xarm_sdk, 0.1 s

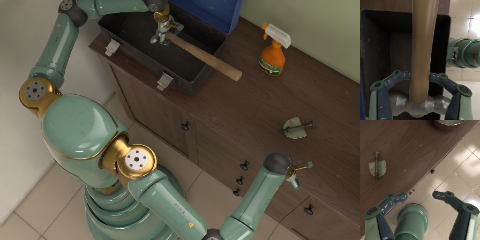R 310 -499 154, 33 -28 -90, -66 -75 0, 32, tips 0 -22 84, 0 21 85. L 445 27 189, 0 -26 -96, -100 1 0, 17, tips 0 14 84, 0 -14 85. Camera -65 -473 1337, 25 26 -93, 60 -80 -6
right.set_servo_cartesian([309.6, -499.1, 154.4, -179.7, -25.9, -41.3])
right.set_gripper_position(325)
right.move_thumb(0.0, -21.5, 84.1)
right.move_index(0.0, 21.2, 84.8)
left.set_servo_cartesian([445.1, 26.7, 188.9, 179.9, -15.3, -90.6])
left.set_gripper_position(174)
left.move_thumb(0.0, 13.9, 83.7)
left.move_index(0.0, -14.1, 84.8)

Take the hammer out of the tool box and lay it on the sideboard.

right.set_servo_cartesian([309.6, -499.2, 154.5, -179.7, -26.0, -41.3])
right.set_gripper_position(330)
right.move_thumb(0.0, -21.6, 84.0)
right.move_index(0.0, 21.3, 84.8)
left.set_servo_cartesian([437.4, -17.0, 188.0, 180.0, -15.3, -90.9])
left.set_gripper_position(26)
left.move_thumb(0.0, -3.0, 70.7)
left.move_index(0.0, 11.9, 59.8)
